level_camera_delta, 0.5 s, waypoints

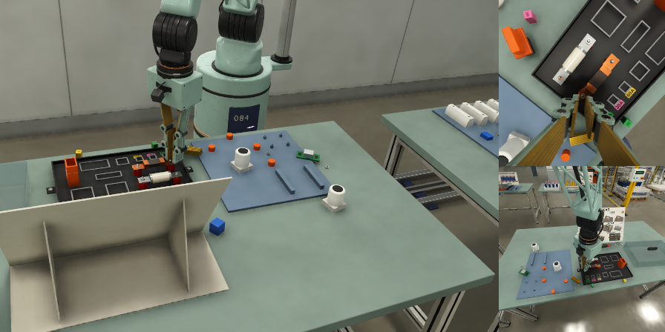R -132 761 1164, 1 100 0, -81 1 58, 13. Base. Camera 1617, 5 56 83, 100 -10 0

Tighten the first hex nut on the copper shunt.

R495500502500453501487
